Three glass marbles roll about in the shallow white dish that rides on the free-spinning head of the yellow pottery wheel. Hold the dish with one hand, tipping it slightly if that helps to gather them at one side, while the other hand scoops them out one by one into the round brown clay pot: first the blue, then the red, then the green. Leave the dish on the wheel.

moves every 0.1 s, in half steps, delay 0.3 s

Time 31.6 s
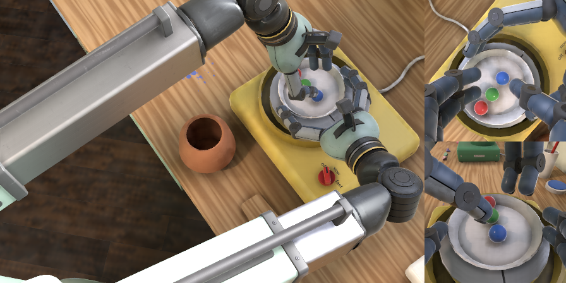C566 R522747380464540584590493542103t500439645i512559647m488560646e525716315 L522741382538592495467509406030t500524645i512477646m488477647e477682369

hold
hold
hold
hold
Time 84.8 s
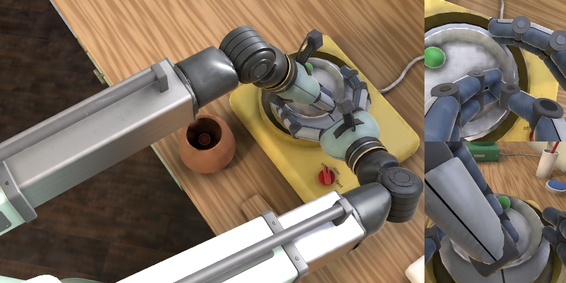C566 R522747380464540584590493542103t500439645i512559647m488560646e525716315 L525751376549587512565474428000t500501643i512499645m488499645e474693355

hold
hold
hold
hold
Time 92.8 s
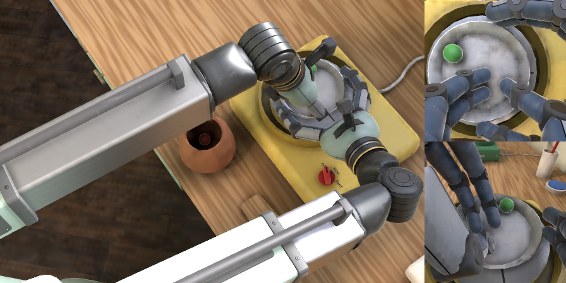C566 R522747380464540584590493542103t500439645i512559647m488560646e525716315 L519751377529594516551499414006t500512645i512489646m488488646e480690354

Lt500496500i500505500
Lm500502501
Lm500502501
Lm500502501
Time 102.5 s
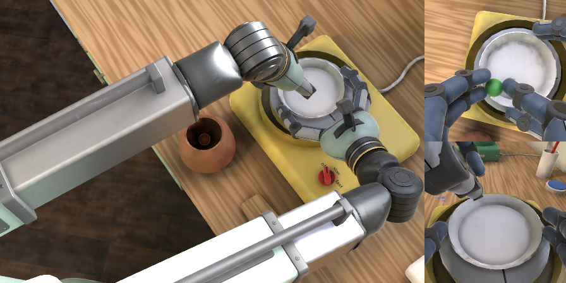C566 R522747380464540584590493542103t500439645i512559647m488560646e525716315 L508741382525590537567511427013t500516645i512487645m488484647e470684345

L391514447519488488500
L408524453517490490500
L429538464513492492500
L449542476509494495500
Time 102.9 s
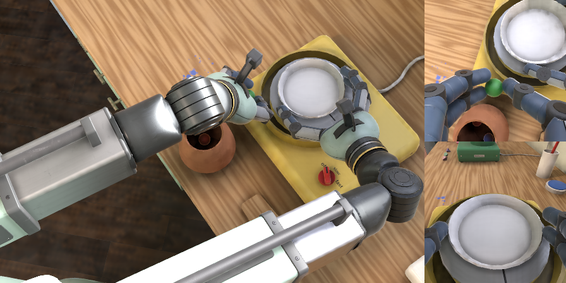C566 R522747380464540584590493542103t500439645i512559647m488560646e525716315 L490741373528582550574515434013t500516645i512487645m488484647e449688329

L464542482
L472534487
L483522492502498500500
hold
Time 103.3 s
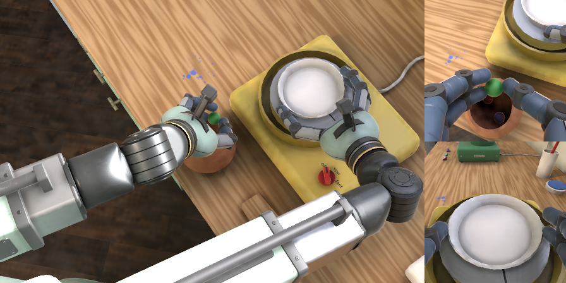C566 R522747380464540584590493542103t500439645i512559647m488560646e525716315 L478748367530577557577516439013t500516645i512487645m488484647e438695321

L496502500
hold
hold
Lt500498499m500502499
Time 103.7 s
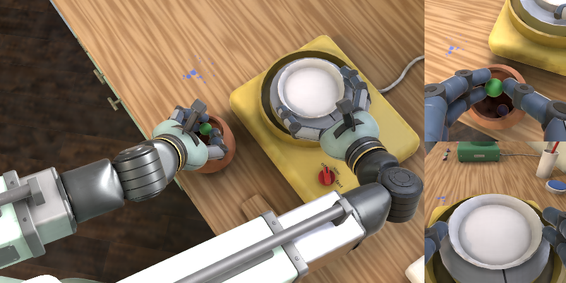C566 R522747380464540584590493542103t500439645i512559647m488560646e525716315 L476750366529576558578516439013t500516645i512487645m488484647e437697320

Lt500501500m500501500
Lt500502500i500498500m500498500
Lt500504500i500495500m500496500
Lt500504500m500495500
Li500495500m500497500
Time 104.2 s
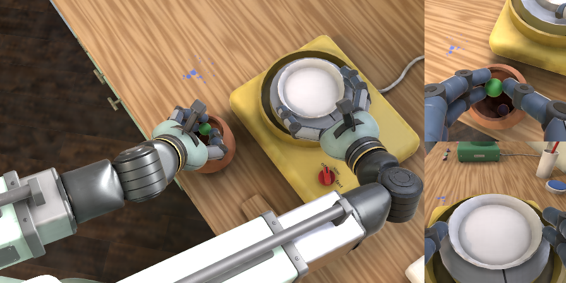C566 R522747380464540584590493542103t500439645i512559647m488560646e525716315 L476751367529576558578516440014t500517645i512487645m488483647e437697320

Lt500502500i500496501
Li500497501
Lt500501500
hold
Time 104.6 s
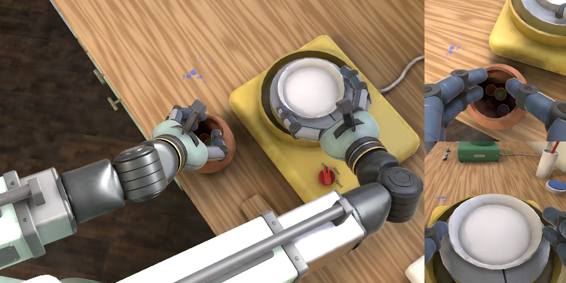C566 R522747380464540584590493542103t500439645i512559647m488560646e525716315 L476751367529576558578516440023t500521645i512482645m488479647e437697320

Li500499500
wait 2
Rm500499500 L498490498
Rt500499500m500500501 L495480495
Rt500498500i500502500m500502500 L493464491
R500496500t500495500i500505500m500504500 L493450489
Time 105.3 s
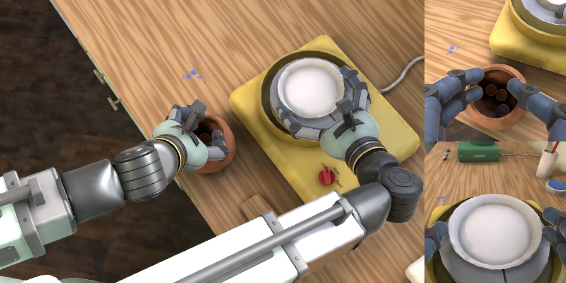C566 R522747380464540584590493542103t500439645i512559647m488560646e525716315 L476750367529576558578516440026t500522645i512480646m488479647e437697320

R501486494t500490500i500511500m500510500 L490438485
R506472485t500491501i500511500m500511500 L490432481
R511454473i500510500m500510500 L492432481
R514442468t500495500 L494452487
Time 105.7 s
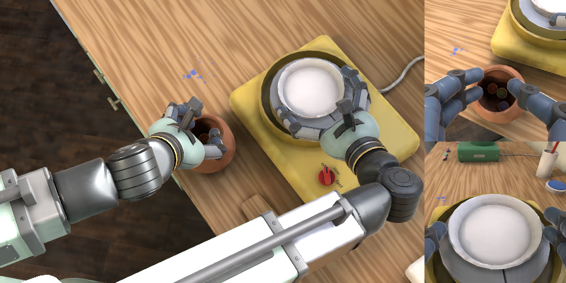C566 R522747380464540584590493542113t500434645i512564647m488564647e525716315 L475743365529576558578516439026t500522645i512480646m488479647e435692318

R511452475 L497474494
R505472487
hold
hold
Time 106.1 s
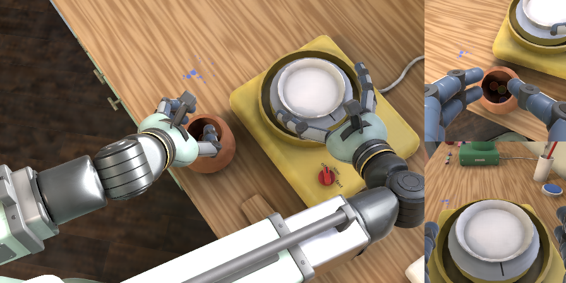C566 R524738375464540584590493542126t500426646i512574647m488575647e526709311 L474735362529576558578516439026t500522645i512480646m488479647e434685316

hold
R501486494
R502472486
R505454475
R508444467
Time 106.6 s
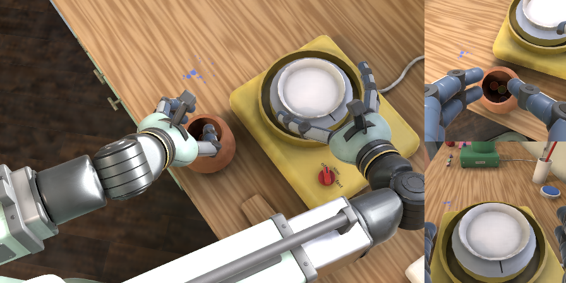C566 R524738375464540584590493542126t500425645i512574647m488575647e526708310 L474734362529576558578516439026t500522645i512480646m488479647e434685316

R510438465
R512436466
R511444471
R509456477
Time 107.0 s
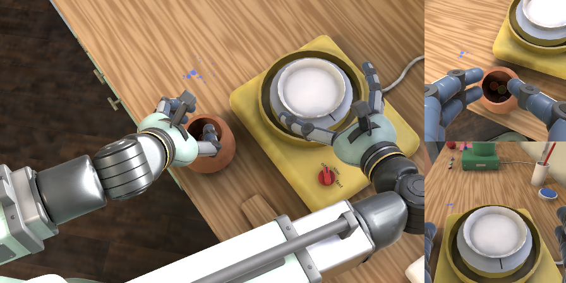C566 R525731370464540584590493542126t500425645i512574647m488575647e527702306 L474735362529576558578516439026t500522645i512480646m488479647e434685316

R506472485
hold
hold
hold
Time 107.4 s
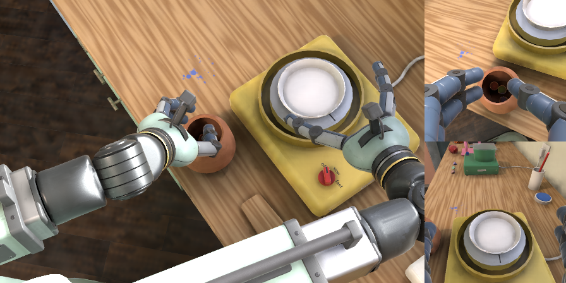C566 R527722366464540584590493542126t500425645i512574647m488575647e528695302 L474735362529576558578516440026t500522645i512480646m488479647e434685316

hold
hold
hold
hold
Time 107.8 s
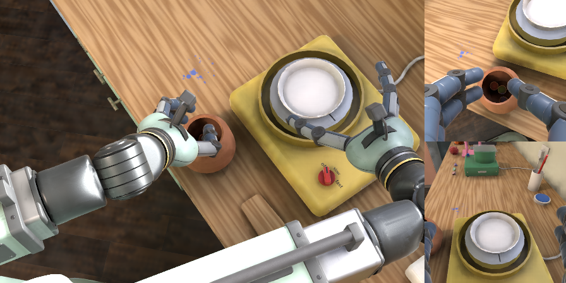C566 R527721365464540584590493542126t500425645i512574647m488575647e528695302 L474735362529576558578516440026t500522645i512480646m488479647e434685316

hold
hold
hold
hold
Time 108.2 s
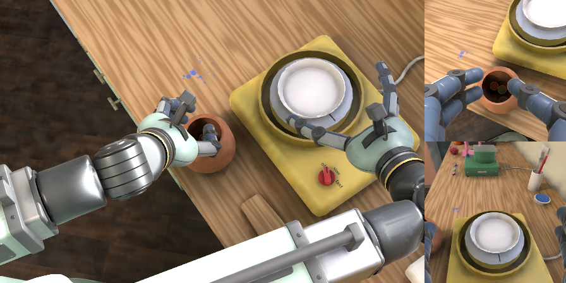C566 R527721365464540584590493542126t500425645i512574647m488575647e528695302 L474735362529576558578516439026t500522645i512480646m488479647e434685316

hold
hold
hold
hold
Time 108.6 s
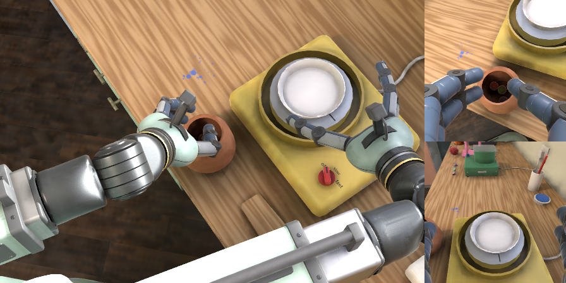C566 R527721365464540584590493542126t500425645i512574647m488575647e528695302 L474735362529576558578516439026t500522645i512480646m488479647e434685316

done
